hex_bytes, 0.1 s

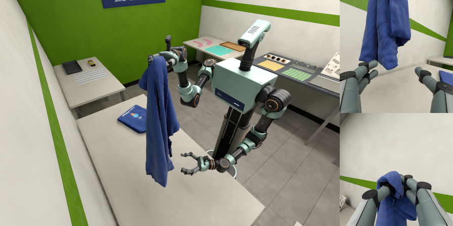R -50 225 496, -36 -20 -91, -93 0 37, 0, tips 0 -4 146, 12 7 147, -12 6 147. L 77 824 487, -99 -10 3, 3 -1 100, 80, tips 0 49 146, 12 -47 147, -12 -48 147. Base. Camera 1895, 0 67 75, 100 0 0

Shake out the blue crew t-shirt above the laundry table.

800800800800800800FFF8008008008008008008008008007F880881B8008008005C9800800800800800800800800800800800800
